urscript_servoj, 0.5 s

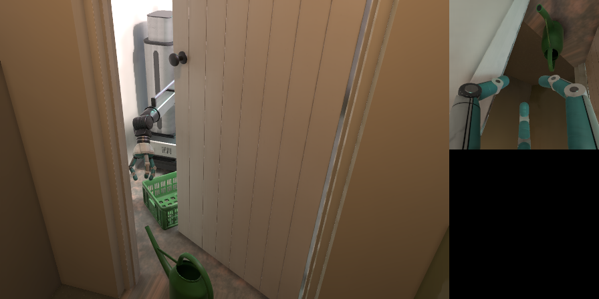R joints 89 199 226 20 -50 -107, 130 -1021 538, 27 -63 -72, 96 24 15, 58, tips 0 -37 147, 31 18 147, -32 19 147. Torso joints 237. Camera 750 -2188 1435, -19 84 -50, 97 25 5
servoj([1.5559, 0.199, 0.226, 0.3482, -0.8785, -1.8696])
rq_move(152)
set_thumb([0.000, -0.037, 0.147])
set_index([0.031, 0.018, 0.147])
set_middle([-0.032, 0.019, 0.147])
set_torso([0.237])

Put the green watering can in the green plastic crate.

servoj([1.5558, 0.199, 0.226, 0.3469, -0.8803, -1.8685])
rq_move(151)
set_index([0.032, 0.019, 0.147])
set_torso([0.179])
